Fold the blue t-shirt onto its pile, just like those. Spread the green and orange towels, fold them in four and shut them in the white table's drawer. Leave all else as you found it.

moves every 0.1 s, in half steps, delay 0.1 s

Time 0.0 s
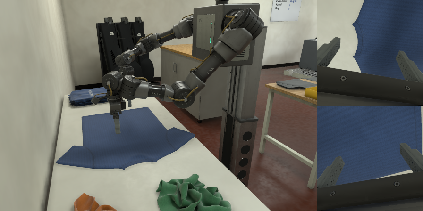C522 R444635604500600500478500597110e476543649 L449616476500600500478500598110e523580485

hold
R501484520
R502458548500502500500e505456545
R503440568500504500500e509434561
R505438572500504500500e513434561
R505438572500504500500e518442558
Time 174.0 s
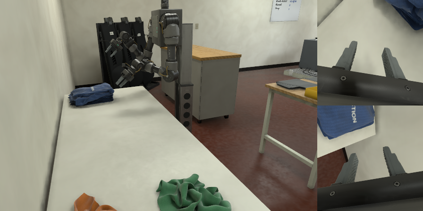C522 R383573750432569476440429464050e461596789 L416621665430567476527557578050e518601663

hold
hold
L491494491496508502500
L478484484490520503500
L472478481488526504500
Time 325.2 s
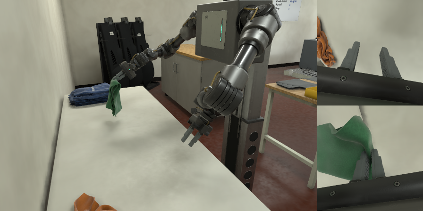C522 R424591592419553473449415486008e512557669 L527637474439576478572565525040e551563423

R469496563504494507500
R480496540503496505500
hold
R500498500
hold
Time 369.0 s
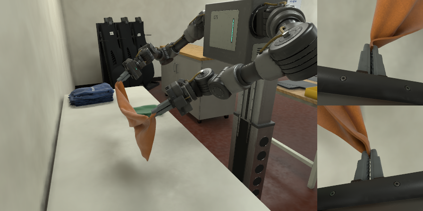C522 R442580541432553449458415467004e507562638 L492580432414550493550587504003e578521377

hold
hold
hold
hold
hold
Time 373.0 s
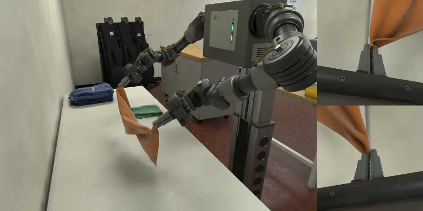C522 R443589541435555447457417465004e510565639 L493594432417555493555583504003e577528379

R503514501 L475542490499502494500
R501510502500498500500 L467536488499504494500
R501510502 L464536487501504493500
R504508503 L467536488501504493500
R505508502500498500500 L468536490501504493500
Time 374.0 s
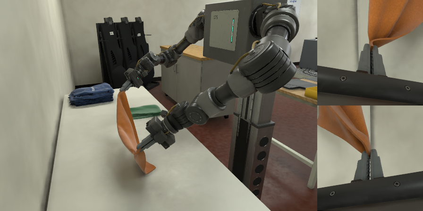C522 R444595542438556445458417463004e513567640 L477615426422563500563578501003e565531385

R504506500 L464542491499506494500
R503504501500498500500 L463542494499506494500
R504504503 L461542493499506494500
R504506503500498500500 L461542493499504494500
R504506503500496500500 L464542491499504494500
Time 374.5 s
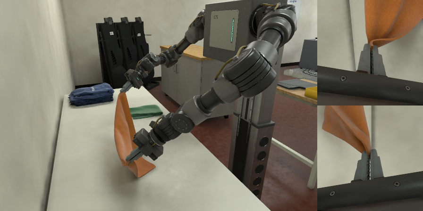C522 R445596542438556444459417462004e514567640 L466626424426567504567574496003e557536392

R503506501 L466542490499506494500
R503504501500498500500 L464542491499506494500
R504504500500498500500 L469542496499506494500
R505504502 L470538499499506494500
L473536500499508494500
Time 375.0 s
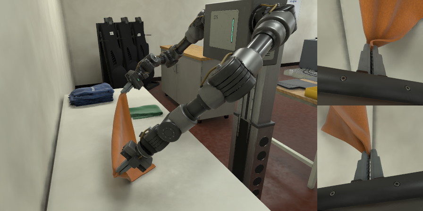C522 R446598543440556443460417461004e515567641 L457637422430571508571570493003e549543401

R505502502500498500500 L472534498497508495500
R505504502 L471532497497508495500
L474532498500506496500
L484518499499504498500
L496506500
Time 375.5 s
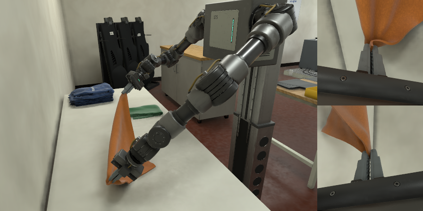C522 R447599543440556442460417461004e516567642 L450646422434574512573567488003e543551414

hold
hold
hold
L500500500499500498500
hold
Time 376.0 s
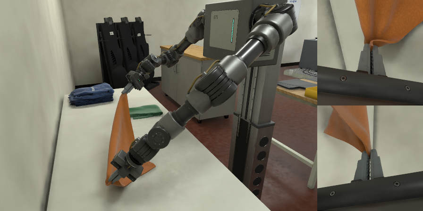C522 R447598543440556442460417461004e516567642 L450646422434574512573567487003e542551416

hold
hold
hold
hold
hold
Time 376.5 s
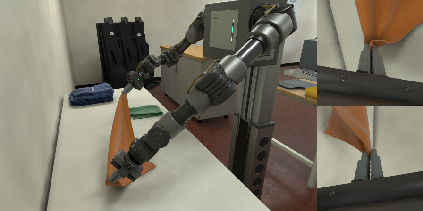C522 R447598543440556442460417461004e516567642 L450646422434574512573567487003e542551416

hold
hold
hold
hold
L500500500500500500515
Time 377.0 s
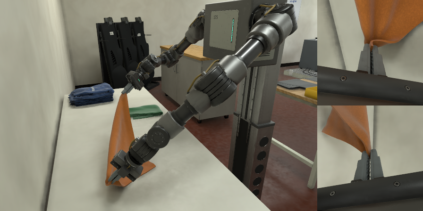C522 R447598543440556442460417461004e516567642 L450646422434574512573567487003e542551416

L500500500500500500507
hold
hold
hold
hold
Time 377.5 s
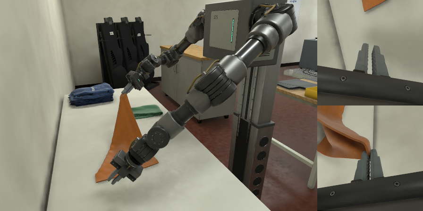C522 R447598543440556442460417461004e516567642 L450646422434574512573567487009e542551416

L500498500500500500508
hold
hold
hold
L500500500500500500509
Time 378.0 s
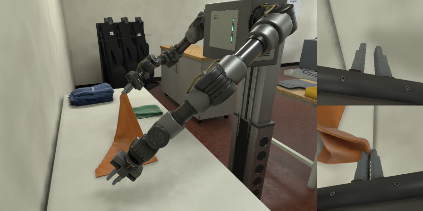C522 R447598543440556442460417461004e516567642 L450646422434574512573567487017e542551416

hold
L503500501
L511488499
L520476494500500500506e510468461
L525468492e513460455
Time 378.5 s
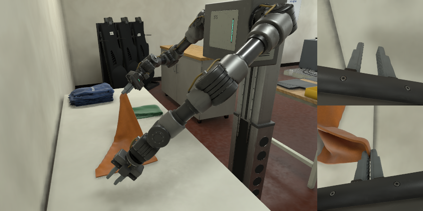C522 R447599543440556442460417461004e516567642 L451644422434574512573567487032e542550414

L527470495
L525470496
L525472501501500497510
L527480522499498489500
L534488545497494477507
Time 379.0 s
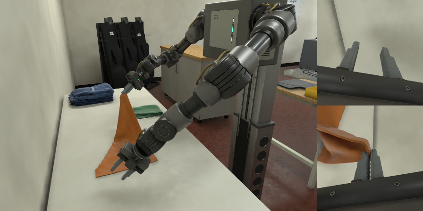C522 R447598543440556442460417461004e516567642 L458637421435575511574566487042e547541403

L537490560495494469500
L538490561494494467507
L540492561495492469500e459464530
L542492560497492468500e456472538
L539506559497492468500
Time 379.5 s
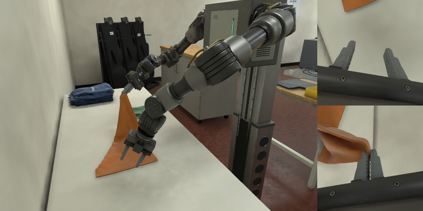C522 R447599543440556442460417461004e516567642 L468634436456590505589544490056e540532406

L534522559496494471500
L534530561497496472500
L531530561497496472500
L529530561499494471500
L530530559498494474500
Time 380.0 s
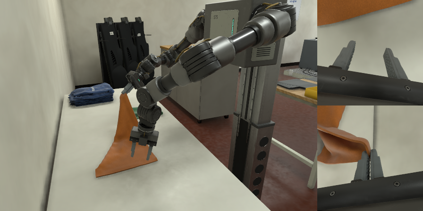C522 R447598543440556442460417461004e516567642 L477640452481598501598519494056e530533420

L532530558498496474500
L533530555498496474500
L521518537498496483500
hold
R502500499
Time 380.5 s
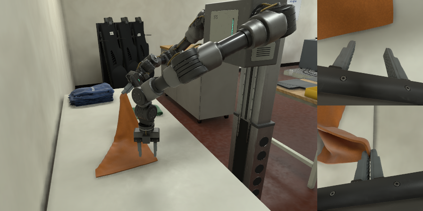C522 R447599543440556442460417461004e516567642 L483647465500600500600500498056e524540438

hold
hold
hold
hold
hold
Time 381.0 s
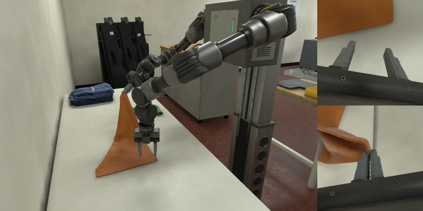C522 R447599543440556442460417461004e516567642 L483647464500600500600500498056e524540438

hold
L506510512500512500500
L509520527500522500500
L511526535500526500500
L509526536500526500500
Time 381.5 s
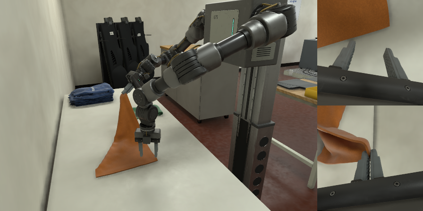C522 R447599543440556442460417461004e516567642 L484649468500600500599500488056e524541441

L509526536500526500500
L508524534500526500500
L507524532500526500500
L507522530500524500500
L504514521500516500500
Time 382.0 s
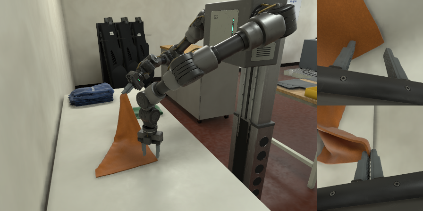C522 R447599543440556442460417461004e516567642 L486656477500600500594500465056e524545449

L502504508
hold
hold
hold
hold
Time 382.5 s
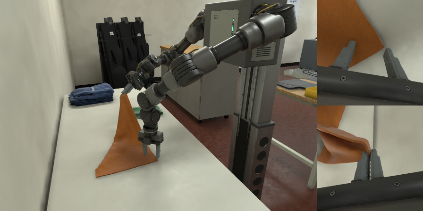C522 R447599543440556442460417461004e516567642 L487657479500600500592500460056e524546452

L496508502
L494516501
L496518502
L497512499
L499510498
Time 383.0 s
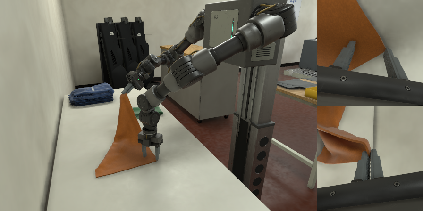C522 R447599543440556442460417461004e516567642 L486660479500600500592499460056e524549455

L500510500
L500510500
L500508500
hold
hold
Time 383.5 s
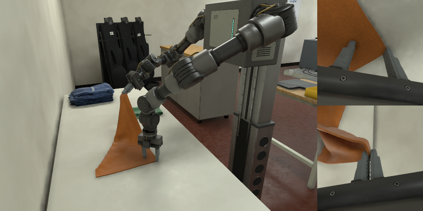C522 R447598543440556442460417461004e516567642 L486662479500600500592500460056e525550457

hold
L500506500500500500490
L500506500500500500490
L502506499500500500490
hold
L504506498499500498503
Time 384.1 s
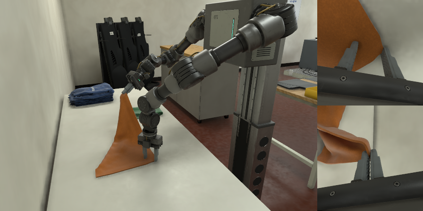C522 R447599543440556442460417461004e516567642 L485662479499600500592501460046e525550456

L504506498499500498496
hold
hold
hold
hold
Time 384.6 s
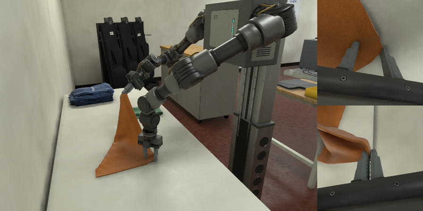C522 R447598543440556442460417461004e516567642 L485662479499600500592501460043e525550456

hold
L504506498501500497492
hold
L504506498499500498500
hold
L504506498499500498494
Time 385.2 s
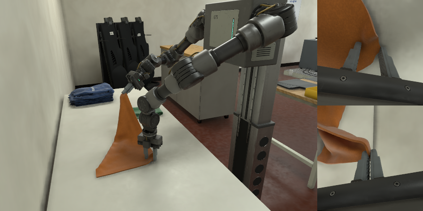C522 R447598543440556442460417461004e516567642 L485662479499600500592501460035e525550456

hold
hold
hold
L504506498499500498493
hold
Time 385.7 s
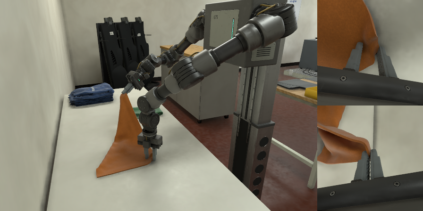C522 R447598543440556442460417461004e516567642 L485662479500600500592500460023e525550456

hold
hold
L504506498500500500494
hold
L504506498499500498500
hold
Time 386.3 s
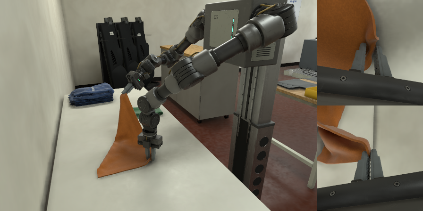C522 R447598543440556442460417461004e516567642 L485662479499600500592501460017e525550456

L504506498499500498493
hold
hold
hold
L504506498499500498496
hold
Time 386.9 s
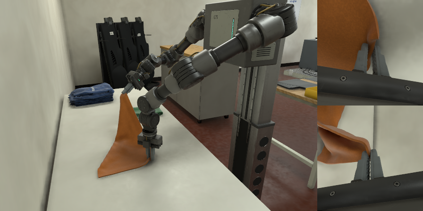C522 R447598543440556442460417461004e516567642 L485662479500600500592500460011e525550456

hold
hold
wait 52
R496496497500498500500 L503482489504500507500
R491492496 L501458484506498517500
R489488492500498500500 L496442479509496522500
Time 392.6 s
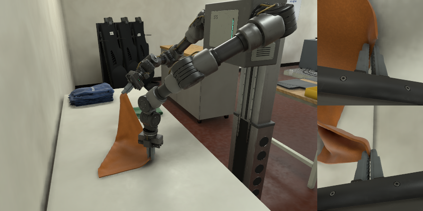C522 R446598543441556442461417461004e516567642 L486659478496600501592504461007e525549453

R491488491502498499500 L497440481512498523500
R489484492500498500500 L494436474510496524500
R486482494498498501500 L488432468511494526500
R483478493498498501500 L486430464511494526500
R482476491 L487430462511496526500
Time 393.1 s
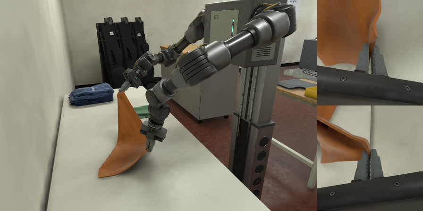C522 R443594541442555440461417461004e512565640 L484643471474596509590528466007e529538426

R484476490500498500500 L487430462509496527500
R484478490498498501500 L487430462510494529500
R486478489499498503500 L486428464510494529500
R487478491499498503500 L486430464511494526500e546472436
R482478491498498501500 L484430463511494526500
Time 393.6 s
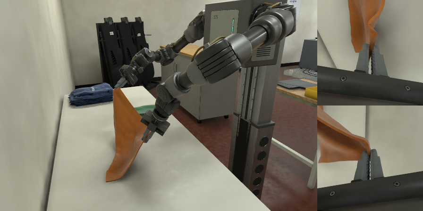C522 R439588538442554439463416461004e507563637 L480624461451586515581552473007e540530405

R482480491498498501500 L484430463509496527500
R484480490 L480434461507496523500
R487482491498498501500 L475438459506494520500
R487484493498498501500 L474440462504494516500
R487486493499498503500 L476440463504496516500e530474471
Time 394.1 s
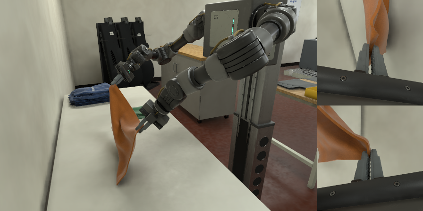C522 R434583536443553437464415461004e503561635 L475606451434573518570569481007e551524392

R486486494 L476442463504496516500e529476474
R486484494498498501500 L477442460504496516500e530478476
R486482494498498501500 L477442460505496515500
R487484493 L476442458504496516500
R487484491499498503500 L477442460504494516500
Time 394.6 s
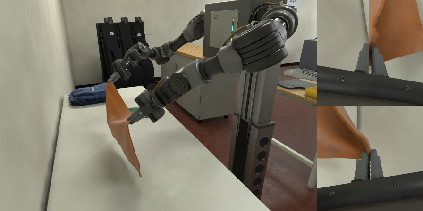C522 R430579534443551436466414462004e501559633 L469591441424562517561578486007e559518386

R487482491 L479440463505494518500
R486482494498498501500 L479442463505496518500
R487484493 L479444463504496516500
R491490496 L486464478
hold
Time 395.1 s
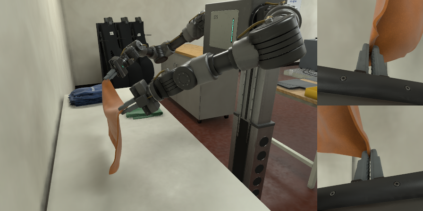C522 R427575532444550434467414462004e497557630 L463576431415550516550586491007e567516381

hold
hold
hold
hold
hold
